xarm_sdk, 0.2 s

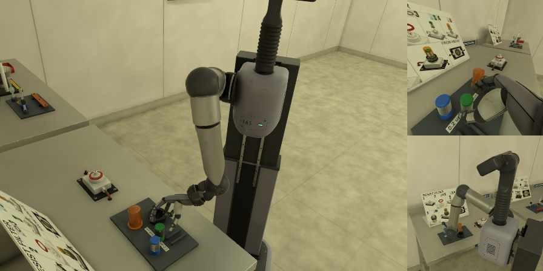R 465 -195 62, 67 -23 -71, -33 -94 0, 51, tips 12 8 104, 19 71 106, 5 72 106, -8 33 55. Base. Camera 1086 56 776, -83 -20 -52, -27 96 7
arm.set_servo_cartesian([465.3, -194.7, 62.3, -179.9, -44.9, -19.4])
arm.set_gripper_position(534)
arm.move_thumb(12.4, 8.2, 104.5)
arm.move_index(19.5, 70.9, 105.8)
arm.move_middle(5.2, 71.9, 105.6)
arm.move_ring(-8.4, 33.4, 55.1)
base.move(0.0, 0.0, 0.0)

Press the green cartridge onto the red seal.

arm.set_servo_cartesian([471.9, -196.2, 52.7, -179.8, -44.9, -19.4])
arm.set_gripper_position(492)
arm.move_thumb(12.4, 11.5, 104.5)
arm.move_index(19.5, 70.4, 105.7)
arm.move_middle(5.2, 70.0, 105.1)
arm.move_ring(-8.4, 33.6, 54.7)
base.move(0.1, 0.0, 0.0)
